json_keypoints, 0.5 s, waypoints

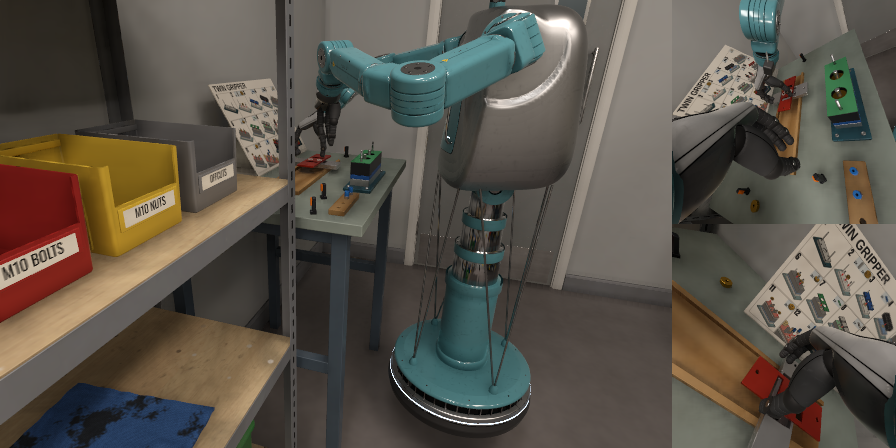R 546 -89 917, 0 0 -100, 98 -20 0, 70, tips 15 4 124, 24 89 125, 7 89 125. L 452 143 1005, -4 3 -100, -45 89 4, 21, tips 15 -29 125, 23 -64 126, 6 -65 126. Base. Camera 294 1220 1210, 11 -92 -37, -99 -13 3
{"right": {"points": [546.7, -89.8, 1037.3, 502.3, -80.5, 917.5, 590.1, -98.1, 917.1], "thumb": [14.7, 4.5, 124.4], "index": [23.6, 89.1, 125.4], "middle": [6.8, 88.9, 125.2]}, "left": {"points": [457.3, 139.3, 1124.9, 443.1, 160.7, 1005.9, 461.5, 124.4, 1004.1], "thumb": [15.0, -28.9, 124.5], "index": [23.4, -64.2, 125.5], "middle": [6.1, -65.0, 125.7]}, "base": [0.0, 0.0, 0.000]}

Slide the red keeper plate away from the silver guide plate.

{"right": {"points": [546.4, -89.1, 1031.1, 503.7, -80.0, 911.3, 588.7, -97.1, 911.0], "thumb": [14.7, 7.5, 124.4], "index": [23.6, 86.1, 125.4], "middle": [6.8, 86.9, 125.2]}, "left": {"points": [454.9, 144.5, 1123.7, 446.0, 165.4, 1004.1, 463.2, 128.1, 1003.3], "thumb": [15.1, -28.6, 124.6]}}
